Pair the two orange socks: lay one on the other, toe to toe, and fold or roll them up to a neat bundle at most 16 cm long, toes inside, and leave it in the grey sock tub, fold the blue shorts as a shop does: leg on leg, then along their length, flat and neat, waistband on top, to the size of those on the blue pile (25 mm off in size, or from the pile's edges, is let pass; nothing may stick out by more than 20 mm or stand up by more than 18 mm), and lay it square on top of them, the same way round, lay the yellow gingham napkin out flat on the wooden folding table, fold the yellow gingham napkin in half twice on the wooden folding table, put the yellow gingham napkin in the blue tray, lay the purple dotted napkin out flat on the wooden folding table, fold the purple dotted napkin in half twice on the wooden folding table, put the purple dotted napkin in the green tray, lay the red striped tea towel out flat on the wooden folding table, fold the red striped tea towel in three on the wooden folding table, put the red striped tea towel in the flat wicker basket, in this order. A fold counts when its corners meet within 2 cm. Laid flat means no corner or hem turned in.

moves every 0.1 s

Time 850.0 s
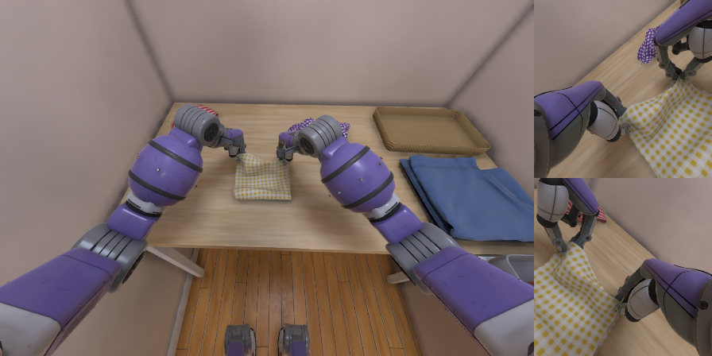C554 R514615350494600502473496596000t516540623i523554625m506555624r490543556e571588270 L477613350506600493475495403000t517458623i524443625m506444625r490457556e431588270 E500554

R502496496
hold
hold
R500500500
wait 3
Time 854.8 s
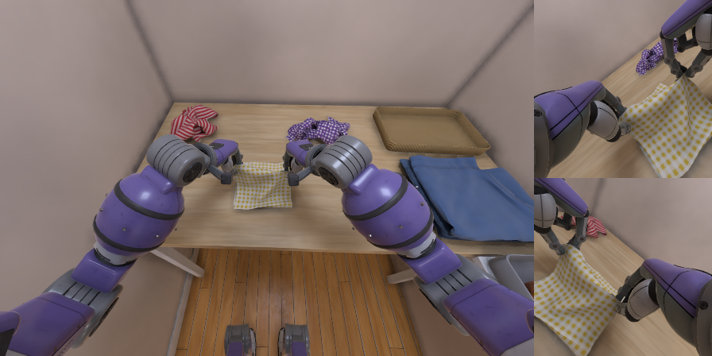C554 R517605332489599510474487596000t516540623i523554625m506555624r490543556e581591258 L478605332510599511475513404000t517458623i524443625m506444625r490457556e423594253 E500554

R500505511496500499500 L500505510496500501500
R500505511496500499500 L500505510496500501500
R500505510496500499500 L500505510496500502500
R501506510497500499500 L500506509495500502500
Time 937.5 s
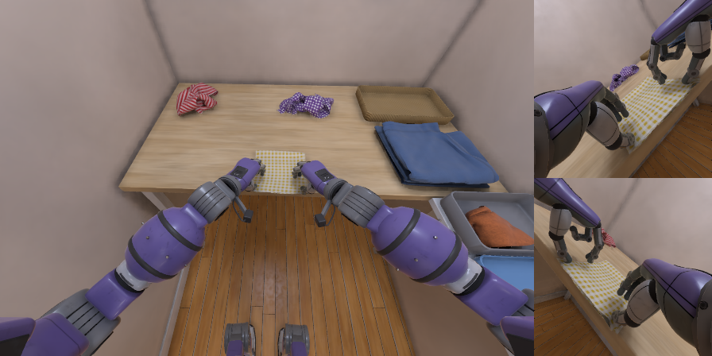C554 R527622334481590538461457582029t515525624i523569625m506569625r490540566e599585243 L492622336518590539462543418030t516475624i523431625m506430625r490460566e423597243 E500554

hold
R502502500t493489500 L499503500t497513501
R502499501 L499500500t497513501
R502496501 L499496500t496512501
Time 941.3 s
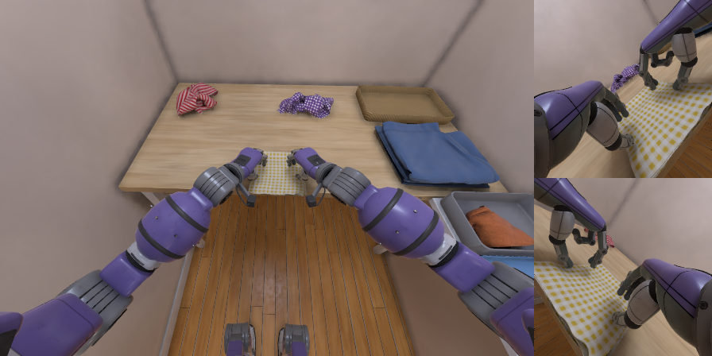C554 R523621345481591538461458582029t515524624i523569625m506569625r490540566e594585253 L494621345518591538462542418031t514476624i523431625m506430625r490460566e426596251 E500554

R499509499e498503498 L500509499
R499505497 L500505497
R500503495t501499501 L500503494
R500503494 L500502494t501502501
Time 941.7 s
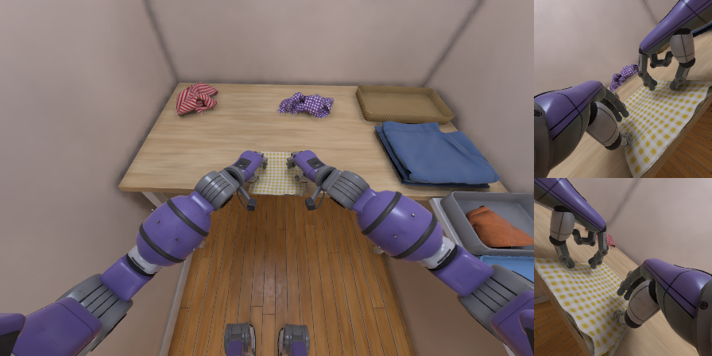C554 R523622344481591538461458582025t514528623i523569625m506569625r490540566e594586252 L494623343518591538462542418028t514473624i523431625m506430625r490460566e427597249 E500554

R500502494t501496502 L499502494t502503501
Rt501494502 L499501495t502504501
Rt502493501 Lt502505501
Rt502492501 Lt501506501
Rt502491501 Lt501506501
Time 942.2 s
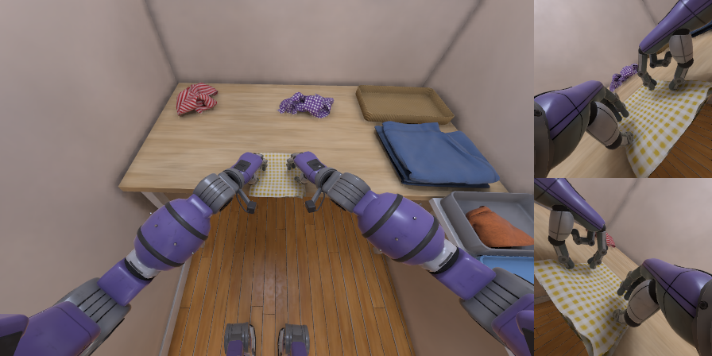C554 R523622343481590538461457582026t515527624i523569625m506569625r490540566e594586251 L494622342518591538462542418028t515473624i523431625m506430625r490460566e426597248 E500554

Rt501491501 L500502500t500507501
Rt501491501
Rt501491501 Lt500507501
Rt501491501 L500502500t500508501
Rt501490501
R500501500t501484501i500506501m500506500 L500499500t500514500i500495500m500495500
R499496501t501478500i500511500m500511500 L501494502t500521500i500490500m500490500e497497505
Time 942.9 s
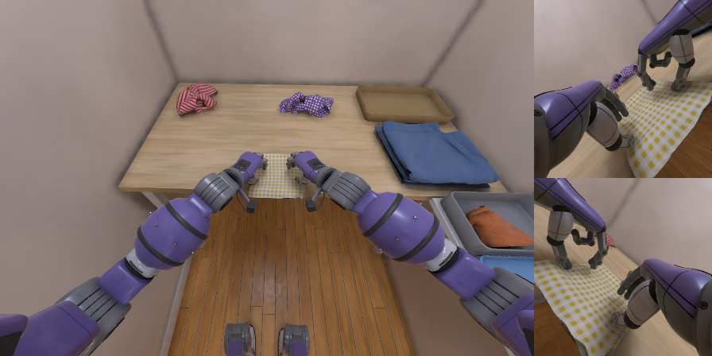C554 R523622343481590538461457582036t516521624i523572626m506572626r490540566e594586251 L494622342518591538462542418038t515480624i524428625m506427625r490460566e426597248 E500554

R499490501500501500500t500478500 L501489502t500520500
R499486499501501500500t500483499 L501485500502499500500t500514499
R499485494503502501500t499493499 L500485495503498499500t500499500
R498489487505503502500t499507500 L500489488505497498500t500492500
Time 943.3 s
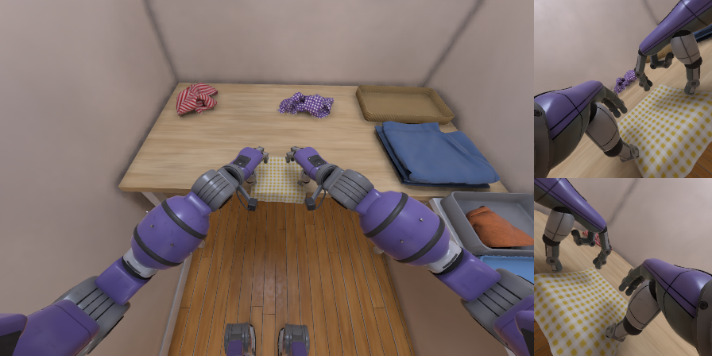C554 R522616341481589541463455581062t516502624i523580625m506580626r490540566e594586250 L494616341518589541464545418058t515494624i524421625m506421625r490460566e426597248 E500554

R498494480507504503500t499511501 L498494481507496497500t500491500
R499498476508504503500t499510501 L498498477508496497500t500494500
R499500473508504503500 L497500475508496497500
R499500473509505503500 L498500475508495497500
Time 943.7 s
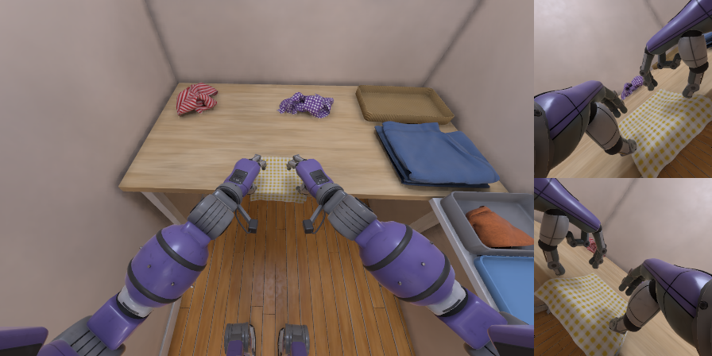C554 R522615331480583552470444578051t515513625i523580625m506580626r490540566e592592236 L493615332519583552471556422051t515486624i524421625m506420625r490460566e428600234 E500554

R499502475508505503500 L498502476508495497500
R499506478507504502500e483509461 L497506479507496498500
R499511484505503502500 L498511484505497498500
R500516490503502501500 L499516490503498499500
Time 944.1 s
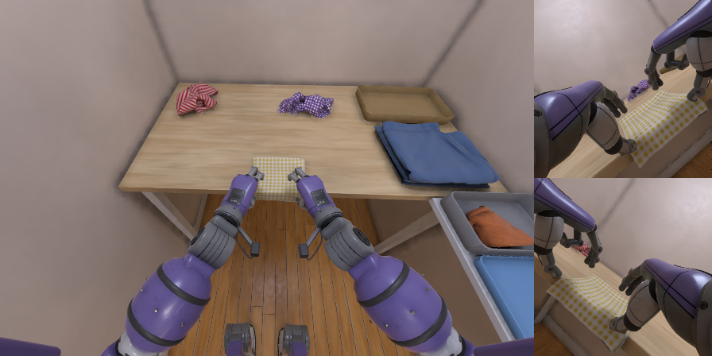C554 R522618324480577560477436574051t515514625i523580625m506580625r490540566e585596219 L492618324519577560478563426050t515486624i524421625m506420625r490460566e434602217 E500554

R500520495 L500520496502499500500
R500521498 L500521499
R500518502 L500518502
R500513505 L500513505
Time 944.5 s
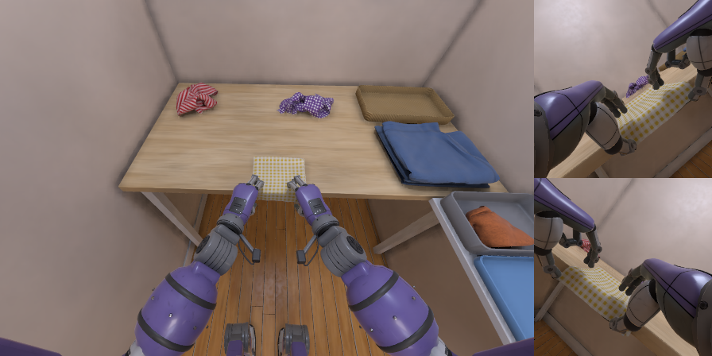C554 R522626323481577561477436573051t515514625i523580625m506580625r490540566e579598214 L492625324518577562478564427050t515486624i524421625m506420625r490460566e439602212 E500554

R500507508 L500507508
R500503510 L500503509
R500501511 L500500511
R500500510 L500500511
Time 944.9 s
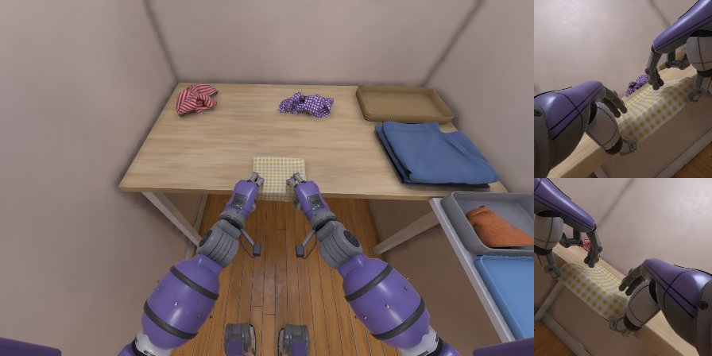C554 R522627327481577561477436573051t515514625i523580625m506580625r490540566e578599217 L492627328518577562478564427050t515486624i524421625m506420625r490460566e440603216 E500554

R500500509 L500500509
R500500507 L500500507
R500500505 L500500504
R500500502501500500500
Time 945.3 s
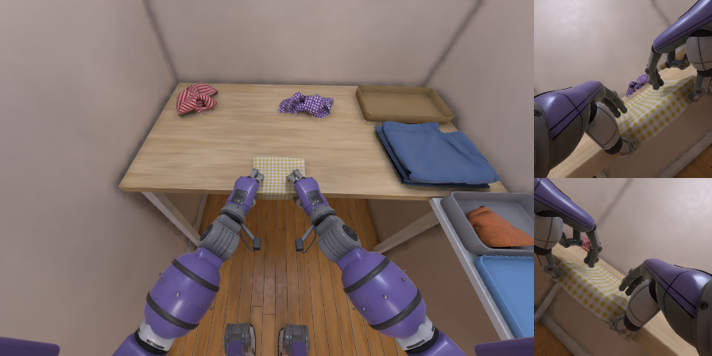C554 R522627330481577561477436573051t515514625i523580625m506580625r490540566e578599221 L492627330518577561478564426050t515486624i524421625m506420625r490460566e440603219 E500554

hold
L500500500
hold
R500499500t500504500i500495501m500494500 L500499500t500495500i500505500m500506500
R501498499t500510500i500489501m500489500 L499498499t500489500i500511500m500511500
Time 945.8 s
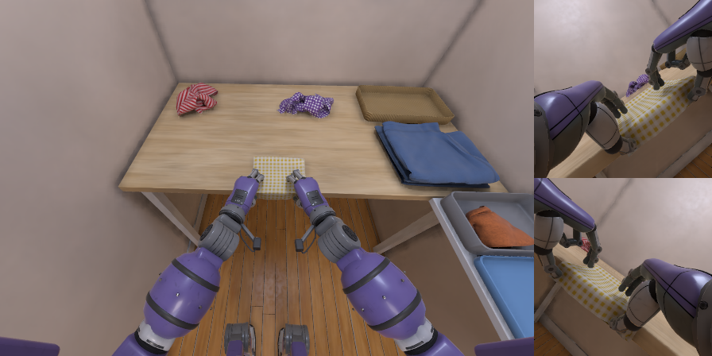C554 R522627330481576561477436573046t515516625i523577626m506576626r490540566e577599220 L492626330518577561478564427044t515483624i524424625m506424625r490460566e440603219 E500554

R501497498t500511500i500488500m500488500 L499497497t500489500i500512500m500512500
R501497497t500511499i500493499m500494499 L499497497t500491500i500505500m500505500
R501497498t500506499i500495499m500496499 L499497498t500497500i500504500m500504500
R501496499t500502499i500499500m501500500 L499497498t500497500
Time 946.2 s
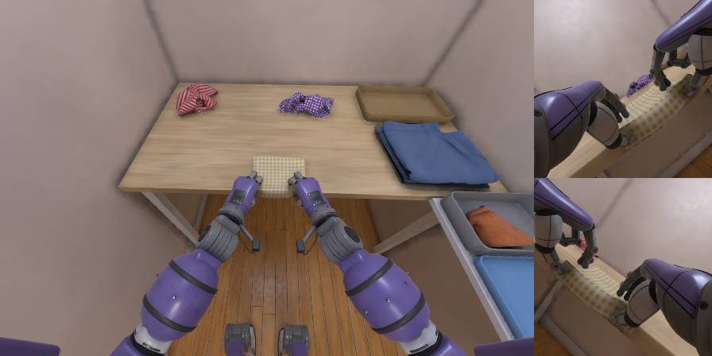C554 R522625329481577561477436573026t515525624i523566625m506567625r490540566e578599219 L492625329518577561478564426026t515474624i524433625m506433625r490460566e438603218 E500554

R501496498t500505499i500498500m500498500r500500499 L499497498t500497499m500503499r500500499
R501497498t500502500i500499500r500501500 L499497497t500499500m500501500r500501500
R501498498t500503500i500498500 L499498498t500496499i500502499m500502499r500500499
Rt501510498i500494499m500495499r500500498 L500499499t500491498i499505499m500505499r500500497
